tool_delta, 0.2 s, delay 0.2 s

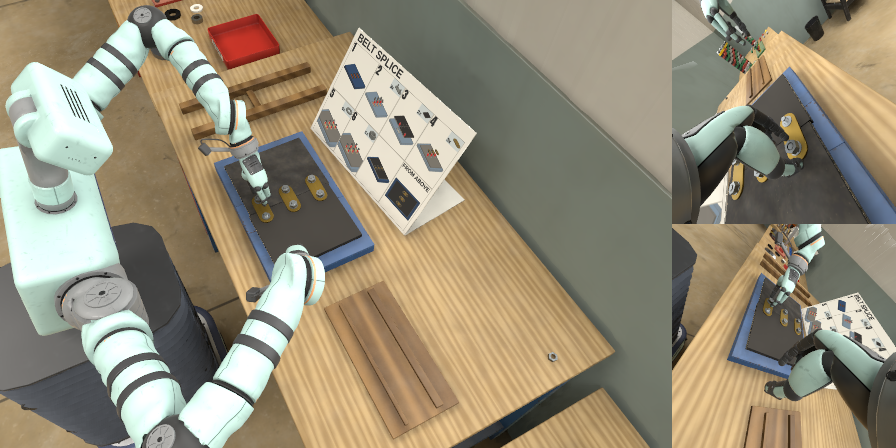R -73 888 467, 0 100 0, -3 0 100, 17, tips 13 19 105, 13 60 106, 5 36 62. L -181 978 729, 0 100 1, -60 -1 80, 19, tips 13 -18 104, 13 -62 105, 6 -37 62. Base. Camera 1887, 0 83 55, 100 0 0

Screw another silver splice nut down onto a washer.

R499499500500500500501t500500500i500500500m500500500 L502499499501501416501t500500500i500499500m500500500 B500500500
